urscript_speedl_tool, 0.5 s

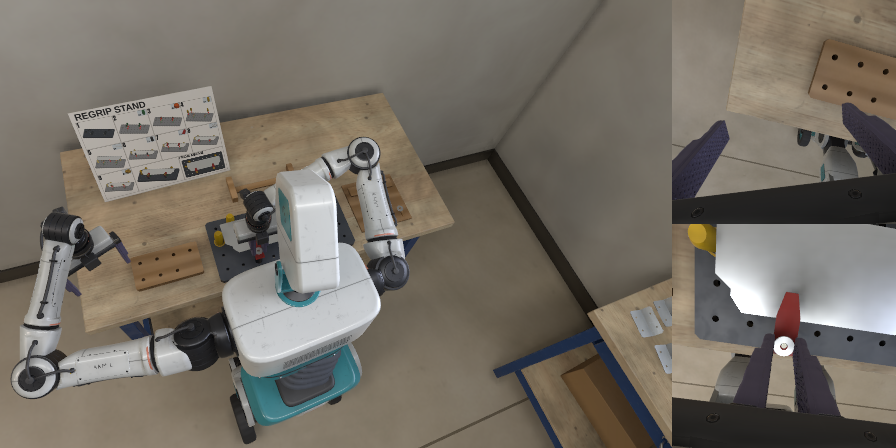R -50 1247 587, 0 100 0, 93 0 37, 22. L -444 1159 446, 0 100 1, 71 0 70, 128. Base. Camera 1328, 13 87 48, 99 -15 0

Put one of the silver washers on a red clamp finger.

speedl(in_tool([0.000, 0.000, 0.013, 0.00, 0.00, 0.00]), a=5) # right
rq_move(220) # right
speedl(in_tool([0.000, 0.000, 0.000, 0.00, 0.00, 0.00]), a=5) # left
rq_move(0) # left
set_base([0.000, 0.000, 0.000])
